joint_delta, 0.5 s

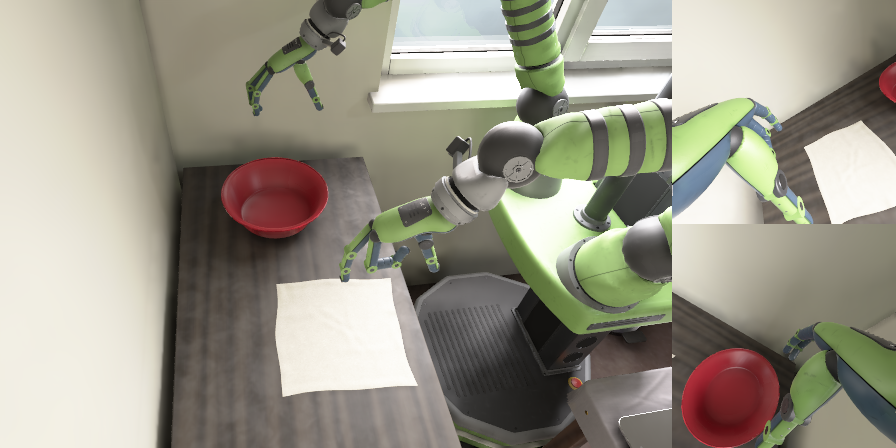R joints -15 22 -7 92 -35 36 26, 699 -214 1101, 0 0 -100, 100 0 0, 118, tips 15 -28 141, 22 110 144, 6 103 143. L joints -5 5 2 106 -35 38 23, 602 271 1135, 0 0 -100, -100 0 0, 85, tips 15 28 141, 15 -110 144, 6 -33 81. Torso joints 432. Camera 802 678 1703, -18 -66 -73, -98 18 7

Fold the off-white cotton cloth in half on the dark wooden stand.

R500500500500500500500467t500500500i494500500m501431439 L500500500500500500500499t500500500i500500500m500500501
